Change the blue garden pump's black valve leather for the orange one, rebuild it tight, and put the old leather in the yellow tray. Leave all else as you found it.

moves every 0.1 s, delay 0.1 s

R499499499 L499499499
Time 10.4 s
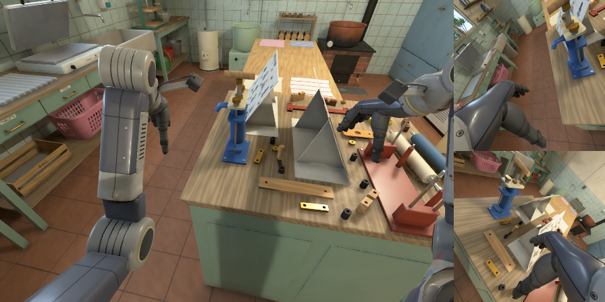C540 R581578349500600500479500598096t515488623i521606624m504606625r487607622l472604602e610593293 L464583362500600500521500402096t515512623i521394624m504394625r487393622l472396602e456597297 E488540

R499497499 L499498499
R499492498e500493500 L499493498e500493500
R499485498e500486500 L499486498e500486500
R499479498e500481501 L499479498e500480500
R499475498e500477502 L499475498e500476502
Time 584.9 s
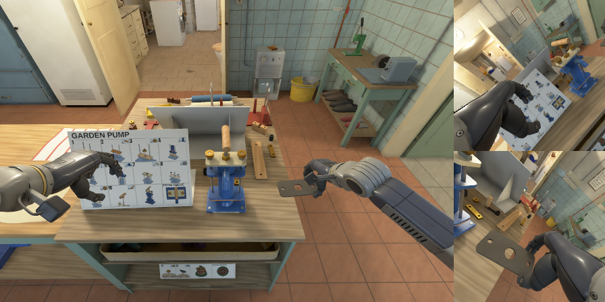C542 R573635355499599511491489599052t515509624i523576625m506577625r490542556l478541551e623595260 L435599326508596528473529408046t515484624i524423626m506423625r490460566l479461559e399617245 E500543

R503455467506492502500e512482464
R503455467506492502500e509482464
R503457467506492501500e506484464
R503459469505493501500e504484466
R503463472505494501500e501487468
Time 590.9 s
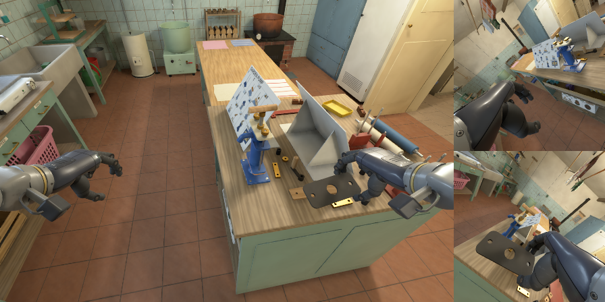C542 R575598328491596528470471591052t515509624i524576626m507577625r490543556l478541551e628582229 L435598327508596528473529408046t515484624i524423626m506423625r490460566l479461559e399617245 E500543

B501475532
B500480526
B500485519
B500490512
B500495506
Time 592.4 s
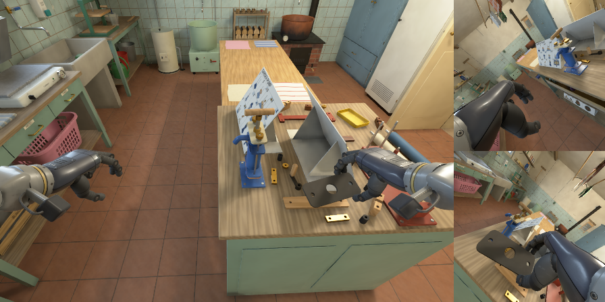C542 R575598328491596528470471591052t517509625i524576626m506576625r490543556l478541551e629582228 L435599326508596528473529408046t515484624i524423626m506423625r490460566l479461559e400617245 E500543

B501457500
Rt501532494 B500453499
B500450499
B500446499
B500443499
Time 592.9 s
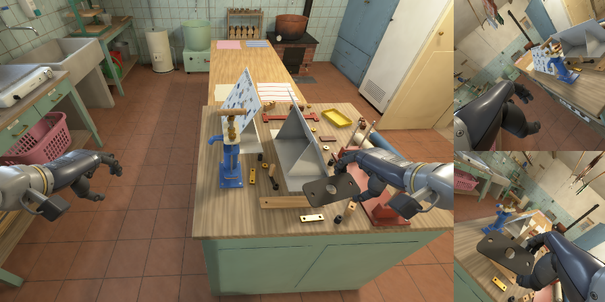C542 R575598328491596528470471591052t517509625i524576626m506576625r490543556l478541551e632582228 L435599326508596528473529408046t515484624i524423626m506423625r490460566l479461559e403617245 E500543

B500441499
B500439499
B500436499
B501434499
Rt500532494 B501433499
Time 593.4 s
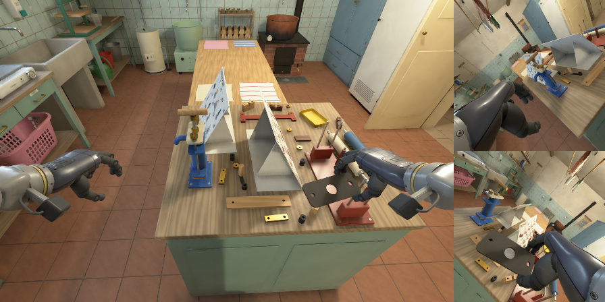C542 R575598328491596528470471591052t517509625i524576626m506576625r490543556l478541551e629582228 L435599326508596528473529408046t515484624i524423626m506423625r490460566l479461559e400617245 E500543

B500432499
B500430499
B500429499
B500429499
B500429499
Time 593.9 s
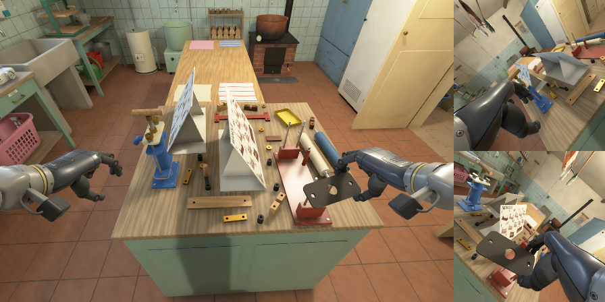C542 R575598328491596528470471591052t515509624i524576626m506577625r490543556l478541551e629582228 L435599326508596528473529408046t515484624i524423626m506423625r490460566l479461559e399617245 E500543

B501429499
B501430499
B500430499
B500431499
B500432499
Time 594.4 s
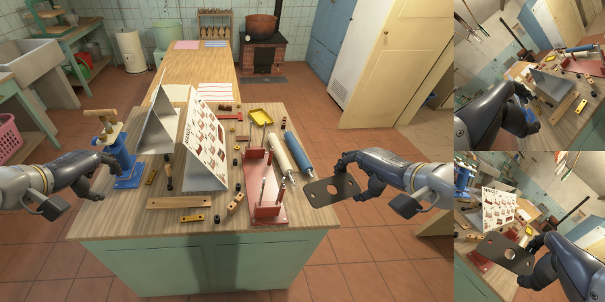C542 R575598328491596528470471591052t515509624i524576626m506577625r490543556l478541551e629582228 L435599326508596528473529408046t515484624i524423626m506423625r490460566l479461559e399617245 E500543

B500434499
B500436499
B501438499
B501440500
B500443500
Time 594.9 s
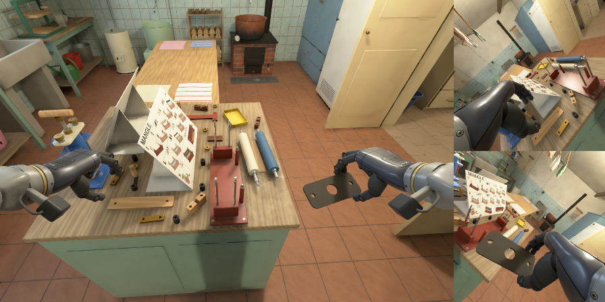C542 R575598328491596528470471591052t515509624i524576626m506577625r490543556l478541551e628582228 L435598326508596528473529408046t515484624i524423626m506423625r490460566l479461559e399617245 E500543

B500446499
B500449499
B500452499
B500455499
B501459499
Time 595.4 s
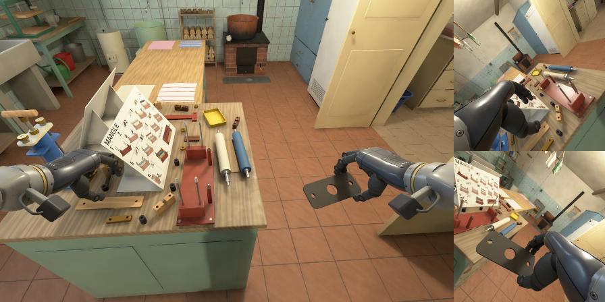C542 R575598328491596528470471591052t515509624i524576626m506577625r490543556l478541551e628582228 L435598326508596528473529408046t515484624i524423626m506423625r490460566l479461559e399617245 E500543

B501463500
B500467500
B500471500
B500475499
B500480499
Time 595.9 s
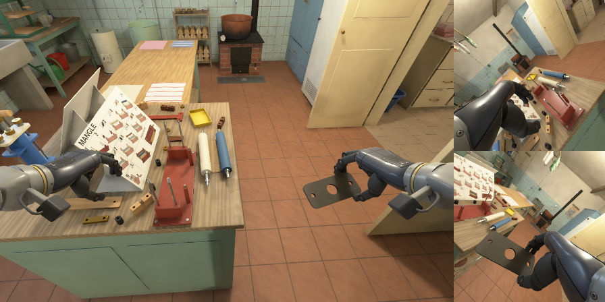C542 R575598328491596528470471591052t515509624i524576626m506577625r490543556l478541551e628582228 L435599326508596528473529408046t515484624i524423626m506423625r490460566l479461559e399617245 E500543

B500484500
B500488500
B500493500
hold
hold
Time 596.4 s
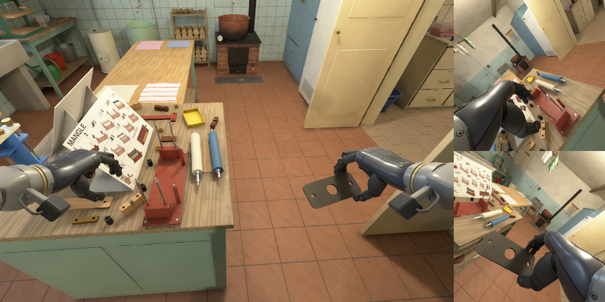C542 R575598328491596528470471591052t515509624i524576626m506577625r490543556l478541551e628582228 L435598326508596528473529408046t515484624i524423626m506423625r490460566l479461559e398617245 E500543

hold
B500498502
Rt503532494i498482496 B500495506
B500490513
B500484520
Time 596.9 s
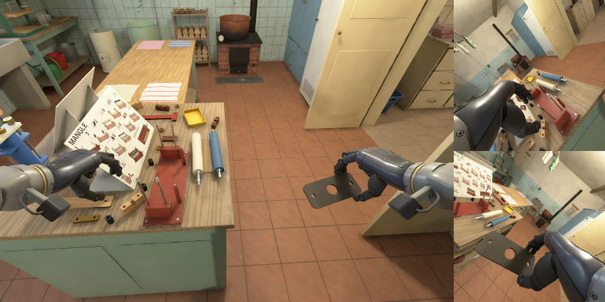C542 R575598328491596528470471591052t515509624i524576626m506577625r490543556l478541551e630582228 L435599326508596528473529408046t515484624i524423626m506423625r490460566l479461559e400617245 E500543

B500479527
B500474533
B501470538
B501465544
B501461550
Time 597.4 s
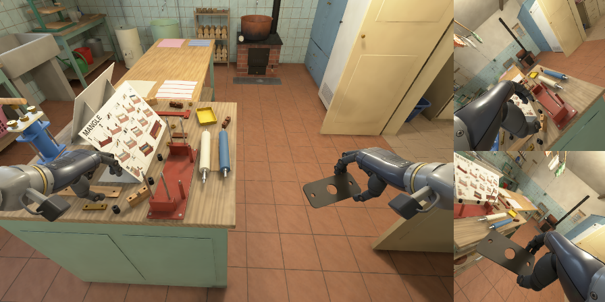C542 R575598328491596528470471591052t516509624i524576626m506577625r490543556l478541551e629582229 L435599327508596528473529408046t515484624i524423626m506423625r490460566l479461559e400617245 E500543

B501457556
B502453560
B502449564
B503446569
B503444573
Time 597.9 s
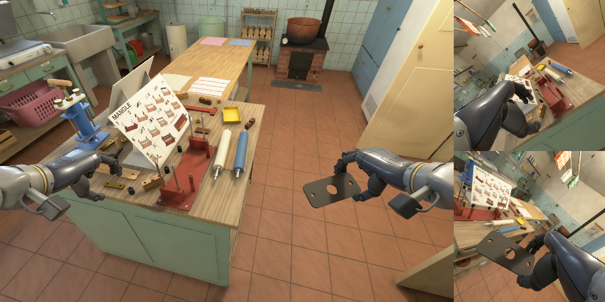C542 R575598328491596528470471591052t516509624i524576626m506577625r490543556l478541551e629582229 L435599327508596528473529408046t515484624i524423626m506423625r490460566l479461559e400617246 E500543

B503441576
B504439578
B504437580
B504436582
B504435584
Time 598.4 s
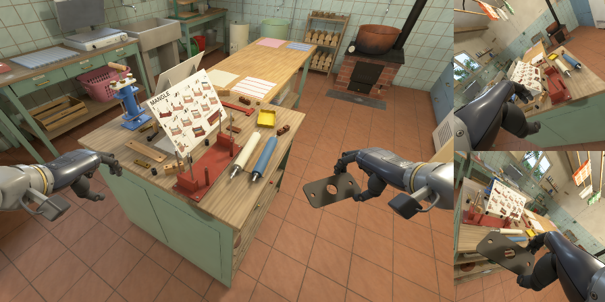C542 R575598328491596528470471591052t516509624i524576626m506577625r490543556l478541551e629582229 L435599327508596528473529408046t515484624i524423626m506423625r490460566l479461559e399617246 E500543

B504434585
B504434585
B504435584
B504436583
B504436581
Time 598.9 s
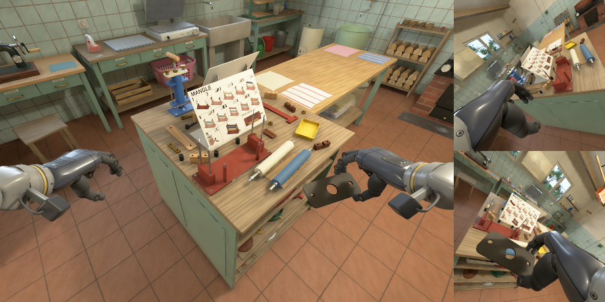C542 R575598328491596528470471591052t516509624i524576626m506577625r490543556l478541551e629582229 L435598327508596528473529408046t515484624i524423626m506423625r490460566l479461559e399617246 E500543

B504437580
B504440578
B503442574
B502445571
B502448567
